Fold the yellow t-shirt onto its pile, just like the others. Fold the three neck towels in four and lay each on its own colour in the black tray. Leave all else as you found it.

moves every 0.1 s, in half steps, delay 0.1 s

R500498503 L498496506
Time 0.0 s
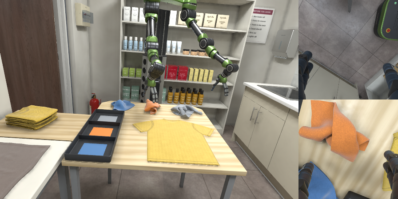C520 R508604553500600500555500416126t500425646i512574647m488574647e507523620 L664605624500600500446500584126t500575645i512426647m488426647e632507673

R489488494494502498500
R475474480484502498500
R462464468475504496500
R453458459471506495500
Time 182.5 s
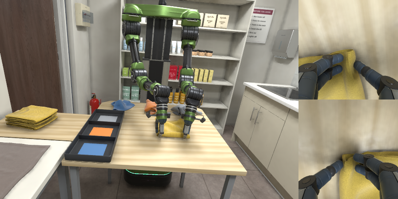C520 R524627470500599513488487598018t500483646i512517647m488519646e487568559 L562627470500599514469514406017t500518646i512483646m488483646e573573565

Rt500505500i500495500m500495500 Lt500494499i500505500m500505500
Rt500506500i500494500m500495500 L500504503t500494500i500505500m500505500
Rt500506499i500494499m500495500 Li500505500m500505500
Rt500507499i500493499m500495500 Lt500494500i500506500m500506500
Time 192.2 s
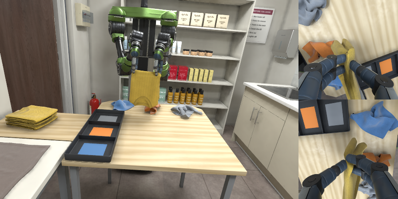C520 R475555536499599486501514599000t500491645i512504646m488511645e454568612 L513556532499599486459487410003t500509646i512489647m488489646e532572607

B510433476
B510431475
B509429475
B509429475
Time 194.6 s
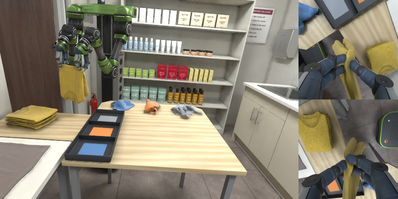C520 R361555541496599487521514597000t500491645i512504646m488511645e353568620 L397556529496599487441487420003t500509646i512489647m488489646e428572599

hold
hold
hold
hold
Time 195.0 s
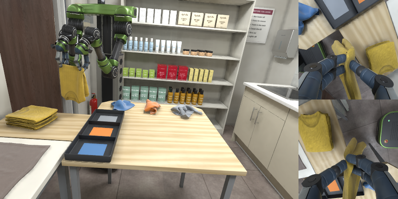C520 R361555541496599487521514597000t500491645i512504646m488511645e353568620 L397556529496599487441487420003t500509646i512489647m488489646e428572599

hold
hold
hold
hold
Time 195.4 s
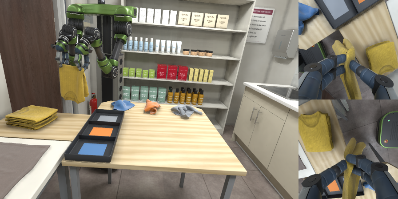C520 R361555541496599487521514597000t500491645i512504646m488511645e353568620 L398556529496599487441487420003t500509646i512489647m488489646e428572599

hold
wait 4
R507498500497504500500 L503498490499504502500
R514498498496510499500 L507498478498510503500
R520498497496514499500 L510498467496514505500
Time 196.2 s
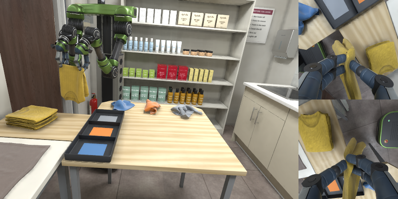C520 R361555541496599486522514597000t500491645i512504646m488511645e353568620 L398556529496599487440487421003t500509646i512489647m488489646e429572598

R521496496496516499500 L511498463495516506500
R521496496496516499500 L510498465495516506500
R521496496494516498500 L507496468495516506500
R522496497494516498500 L506494466495516506500
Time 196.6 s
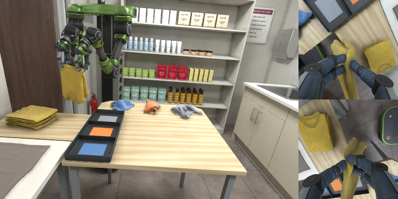C520 R365555540495599484529516594000t500491645i512504646m488511645e356567620 L399556523492599486435484426002t500509646i512490647m488489646e431571596

R524496496494514498500 L506494466495516506500
R525496497493514500500 L506494466495516506500
R525496494493516500500 L506496466495516506500
R525498494493516500500 L504496468495516506500
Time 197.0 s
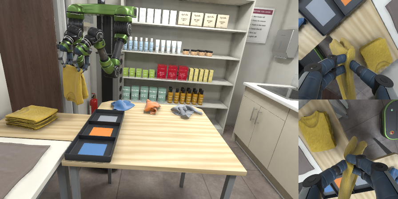C520 R368555539495598482537519591000t500491645i512504646m488510645e358567620 L400555518488598484429480432002t500509646i512490647m488489646e433569593

R526498492494516498500 L504496468495516506500
R526498492494516498500 L503496467495516506500
R528498494494514498500 L504496468495514506500
R528498494494514498500 L504496468495516506500
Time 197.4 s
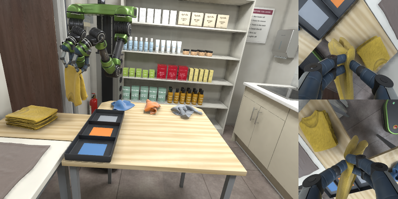C520 R372555538494598479544522587000t500492645i512504646m488510645e361566620 L401555512483597483424477439002t500509646i512490647m488489646e435568590

R526496492496514499500 L504494468495516506500
R529496492496516499500 L503494470495516506500
R529496492494516498500 L500496470495516506500
R529498492493516500500 L500496470495516506500
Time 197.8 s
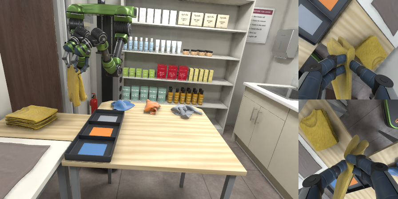C520 R377554536493597477551523583000t500492645i512504646m488510645e364565620 L401554507479596483420473446002t500509646i512490647m488489646e437566587

R530496490493516500500 L500494470495516506500
R529496489494516498500 L502494471495516506500
R529496489494516498500 L504494472495516506500
R529498489494516498500 L501496473495516506500
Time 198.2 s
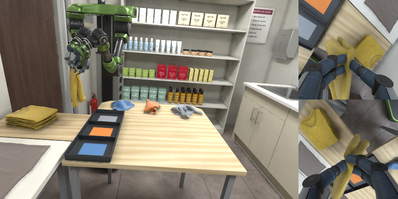C520 R382554534491596475558526577000t500492644i512504646m488510645e367563619 L401554502474595483417469454002t500509646i512490647m488489646e438564584

R529496489494516498500 L501494473495516506500
R531496489494514498500 L500496474495516506500
R533496487496514499500 L500496474495514506500
R533496487496514499500 L500496477495514506500
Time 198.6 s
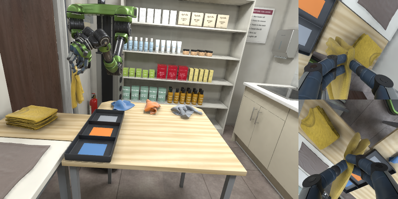C520 R386554532490596472565527571000t500492644i512504646m488510645e371560618 L402554497470594483414465462002t500509646i512490647m488489646e440561581

R533494487493516500500 L500496477495514506500
R534496488493516500500 L500496477495516506500
R533496490493516500500 L498496476495516506500
R531496489494516498500 L498498476495516506500
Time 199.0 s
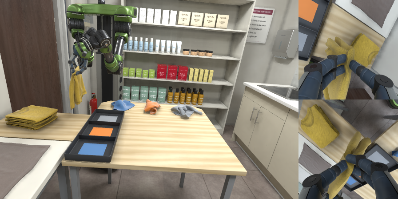C520 R392554529488595471570529565000t500492644i512504646m488510645e375557616 L402553493465592484413462469002t500509646i512490647m488489646e441559578

R530496488494514498500 L497496478495516506500
R520496490 L498496483
R511496496
hold
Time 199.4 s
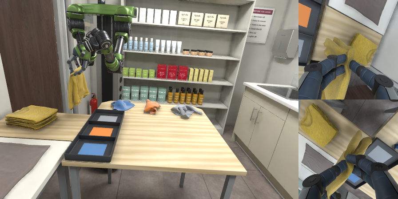C520 R397553527486594469575530558000t500492644i512504646m488510645e378554615 L402553489461591485412458477002t500509646i512490647m488489646e442556575

R499496504498502499500
hold
hold
R499498504500500500500
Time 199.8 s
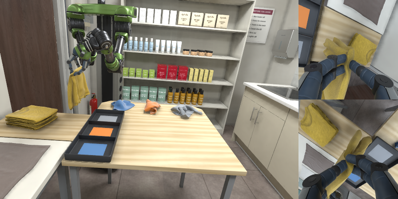C520 R397553526486594469576530557000t500492644i512504646m488510645e378554614 L402553488460591485412458478002t500509645i512490647m488489646e442555574

B501499498
B509497488
B520493473
B532489458
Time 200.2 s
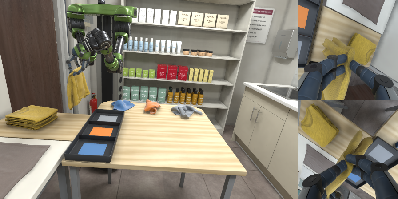C520 R395553526485594469577531556000t500492644i512504646m488510645e377554614 L399553488460590485412457480002t500509645i512490647m488489646e440555573

B539485447
B544483441
R494500501 B543484442
B537486449
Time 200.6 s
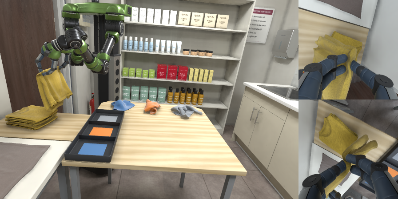C520 R362554514481594472584530545000t500492644i512504646m488510645e358554604 L361554476458591491410458492002t500509645i512490647m488489646e415555555

B528489461
B516494477
L508492509
L508496506499500502500
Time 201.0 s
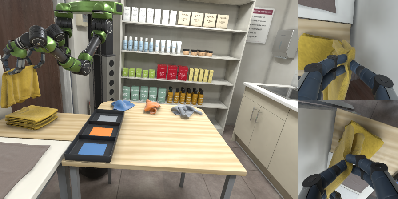C520 R335553509479594474589530534000t500492644i512504646m488510645e342554599 L329553471458591496409458503002t500509645i512490647m488489647e393556543

hold
hold
L490502497
hold
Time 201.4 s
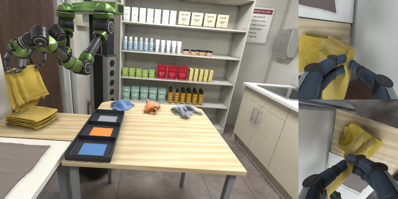C520 R337553510478594474589531534000t500492644i512504646m488510645e342554599 L331553472457590496410457503002t500509645i512490647m488489647e393556543

hold
hold
hold
hold
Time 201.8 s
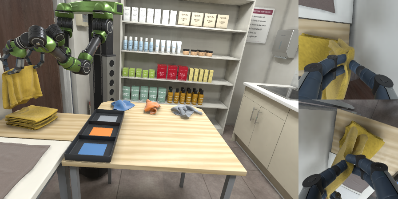C520 R335553509478594474589530534000t500492644i512504646m488510645e342554599 L329553471458591496409458503002t500509645i512490647m488489647e392556543

hold
hold
hold
hold
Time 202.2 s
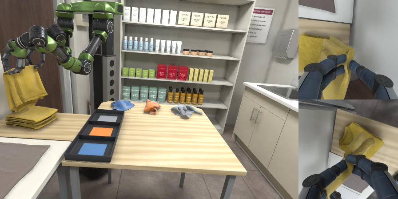C520 R336553509478594474589530534000t500492644i512504646m488510645e342554599 L330553471458590496409458503002t500509645i512490647m488489647e392556543

hold
hold
hold
hold
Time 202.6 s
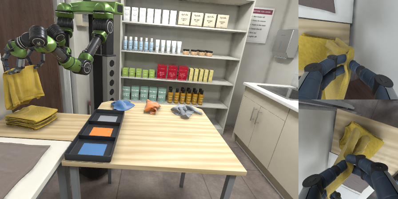C520 R336553509478594474589530534000t500492644i512504646m488510645e342554599 L330553471458590496409458503002t500509645i512490647m488489647e392556543

hold
hold
hold
hold
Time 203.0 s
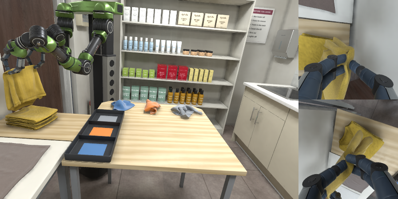C520 R336553509478594474589530534000t500492644i512504646m488510645e342554599 L329553471458590496409458503002t500509645i512490647m488489647e392556543

hold
hold
hold
hold
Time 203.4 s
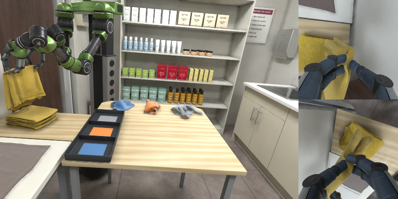C520 R336553509478594474589530534000t500492644i512504646m488510645e342554599 L330553471458590496409458503002t500509645i512490647m488489647e392556543

hold
hold
hold
hold
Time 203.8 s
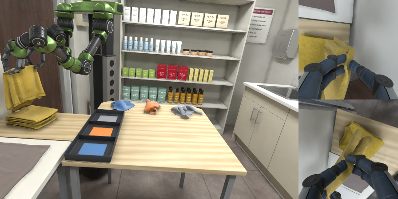C520 R336553509478594474589530534000t500492644i512504646m488510645e342554599 L330553471458590496409458503002t500509645i512490647m488489647e392556543

hold
hold
hold
hold
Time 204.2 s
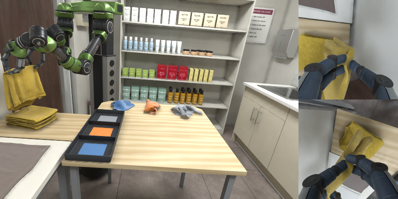C520 R336553509478594474589530534000t500492644i512504646m488510645e342554599 L330553471458590496409458503002t500509645i512490647m488489647e392556543

hold
hold
hold
hold
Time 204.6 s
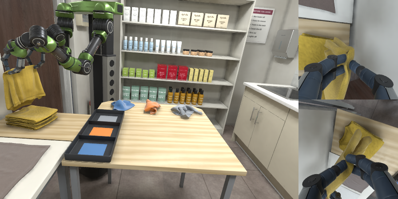C520 R336553509478594474589530534000t500492644i512504646m488510645e342554599 L330553471458590496409458503002t500509645i512490647m488489647e392556543

hold
hold
hold
hold
hold
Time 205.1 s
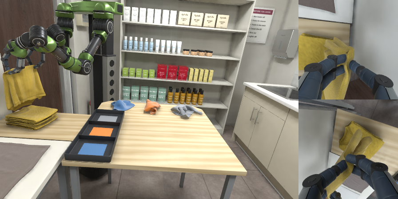C520 R336553509478594474589530534000t500492644i512504646m488510645e342554599 L330553471458590496409458503002t500509645i512490647m488489647e392556543

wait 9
R496498505 L496498505
R482502507500502503500 L481502505499502504500
R464504510500504507500 L463506509500504507500
R447508513501506511500 L449508511498506509500
R439510514501506511500 L440508512500506510500
R439512514503506512500 L439508511500506510500
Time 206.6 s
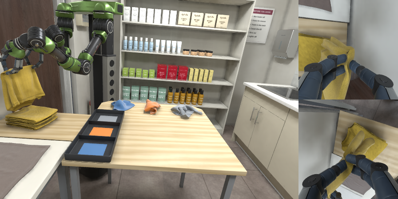C520 R332554510475593474589533533000t500492644i512504646m488510645e340555599 L325554472455589497411455505002t500509645i512490647m488489647e391556544

R439510514501506511500 L440512512500506510500
R439508514500506513500 L443512512499506512500
R439508516500506513500 L442514513499508512500
R439508516502508514500 L442514516499508512500
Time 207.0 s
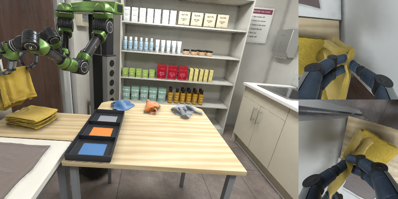C520 R322556511469592476587538531000t500492644i512504646m488510645e337557601 L316556473450587498413451508002t500509645i512490647m488489646e388555545

R437510517503508512500 L442514516500508510500
R437512517503508512500 L441512515500506510500
R438514518501506511500 L443512512500506510500
R453518515500504510500 L458516508
